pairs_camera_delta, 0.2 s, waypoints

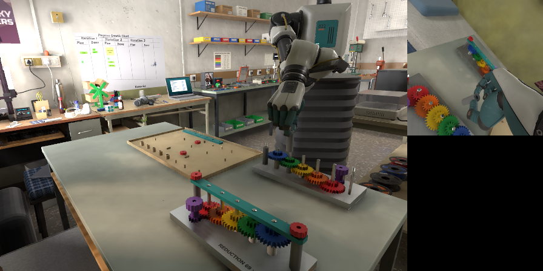R 219 1 619, 2 95 30, -55 27 -79, 5, tips 18 32 106, 18 59 108, 6 45 63, -10 43 57, -22 42 51. Base. Camera 1160, -3 -95 -30

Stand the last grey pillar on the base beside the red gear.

position x=+16 y=+2 z=-9 rotation rx=-0.1 ry=+0.0 rz=+0.0 grip=-5 thumb thumb_x=+0 thumb_y=+2 thumb_z=-1 index index_x=+1 index_y=-5 index_z=-3 middle middle_x=+0 middle_y=+0 middle_z=+0 ring ring_x=+0 ring_y=+0 ring_z=+0 little little_x=+0 little_y=+0 little_z=+0 | base forward=+0 left=+0 turn_left=+0.0
